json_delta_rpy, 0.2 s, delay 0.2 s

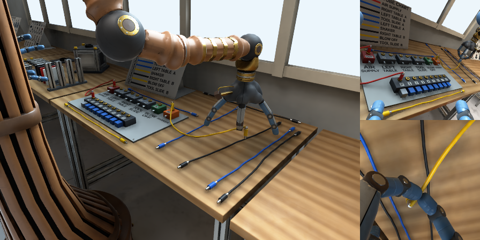R 500 -575 77, 0 0 -100, 87 49 0, 0, tips 0 -10 165, 121 0 174, 0 9 166, -121 0 174. L 123 296 245, 84 -55 1, -19 -26 95, 195, tips 0 110 179, 110 0 179, 0 -109 179, -109 0 179. Camera -220 -1006 505, 63 64 -44, 72 -70 0

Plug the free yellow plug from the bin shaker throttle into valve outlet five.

{}
